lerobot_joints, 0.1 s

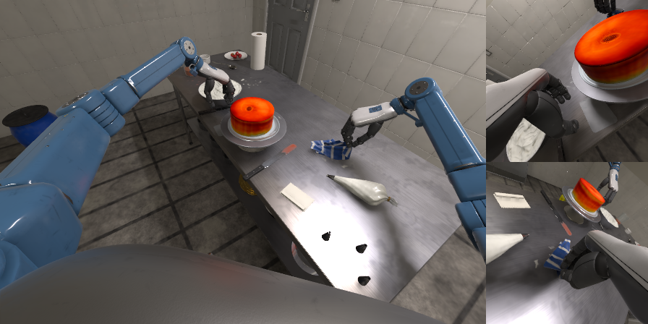R joints 59 32 -37 61 84 -91 -69, 853 -304 76, 0 0 -100, 9 100 0, 0, tips 22 62 174, 29 80 178, 6 76 176, -18 73 173, -40 76 155. L joints 75 37 -64 54 95 -67 -43, 948 331 133, 0 0 -100, -61 79 0, 60, tips 21 -26 177, 30 -107 178, 6 -107 178, -18 -108 172, -39 -110 155. Torso joints 381. Camera 137 19 652, 65 16 -75, 23 -97 0
{"right_j1.pos": 58.6, "right_j2.pos": 32.2, "right_j3.pos": -37.2, "right_j4.pos": 60.8, "right_j5.pos": 84.4, "right_j6.pos": -91.0, "right_j7.pos": -69.2, "right_grip.pos": 0, "right_thumb_x.pos": 21.9, "right_thumb_y.pos": 61.6, "right_thumb_z.pos": 173.9, "right_index_x.pos": 29.4, "right_index_y.pos": 79.5, "right_index_z.pos": 178.0, "right_middle_x.pos": 5.8, "right_middle_y.pos": 75.8, "right_middle_z.pos": 176.5, "right_ring_x.pos": -17.7, "right_ring_y.pos": 73.3, "right_ring_z.pos": 172.7, "right_little_x.pos": -39.5, "right_little_y.pos": 76.4, "right_little_z.pos": 154.8, "left_j1.pos": 75.1, "left_j2.pos": 36.9, "left_j3.pos": -64.4, "left_j4.pos": 53.7, "left_j5.pos": 95.2, "left_j6.pos": -67.3, "left_j7.pos": -43.2, "left_grip.pos": 44, "left_thumb_x.pos": 21.3, "left_thumb_y.pos": -26.2, "left_thumb_z.pos": 176.5, "left_index_x.pos": 29.9, "left_index_y.pos": -106.8, "left_index_z.pos": 177.7, "left_middle_x.pos": 5.6, "left_middle_y.pos": -107.4, "left_middle_z.pos": 177.7, "left_ring_x.pos": -17.9, "left_ring_y.pos": -107.8, "left_ring_z.pos": 172.3, "left_little_x.pos": -38.9, "left_little_y.pos": -110.2, "left_little_z.pos": 154.7, "t1.pos": 380.7}

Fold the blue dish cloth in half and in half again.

{"right_j1.pos": 57.9, "right_j2.pos": 32.9, "right_j3.pos": -36.9, "right_j4.pos": 60.0, "right_j5.pos": 84.5, "right_j6.pos": -90.9, "right_j7.pos": -70.9, "right_grip.pos": 0, "right_thumb_x.pos": 24.0, "right_thumb_y.pos": 77.0, "right_thumb_z.pos": 167.4, "right_index_x.pos": 28.5, "right_index_y.pos": 65.6, "right_index_z.pos": 172.8, "right_middle_x.pos": 6.1, "right_middle_y.pos": 71.8, "right_middle_z.pos": 174.5, "right_ring_x.pos": -17.8, "right_ring_y.pos": 73.2, "right_ring_z.pos": 172.7, "right_little_x.pos": -39.5, "right_little_y.pos": 76.3, "right_little_z.pos": 154.8, "left_j1.pos": 76.9, "left_j2.pos": 37.3, "left_j3.pos": -64.0, "left_j4.pos": 55.8, "left_j5.pos": 94.6, "left_j6.pos": -69.1, "left_j7.pos": -40.6, "left_grip.pos": 37, "left_thumb_x.pos": 21.3, "left_thumb_y.pos": -32.2, "left_thumb_z.pos": 176.5, "left_index_x.pos": 29.9, "left_index_y.pos": -101.8, "left_index_z.pos": 177.7, "left_middle_x.pos": 5.6, "left_middle_y.pos": -101.9, "left_middle_z.pos": 177.7, "left_ring_x.pos": -18.0, "left_ring_y.pos": -102.3, "left_ring_z.pos": 172.3, "left_little_x.pos": -38.9, "left_little_y.pos": -103.5, "left_little_z.pos": 154.7, "t1.pos": 380.9}
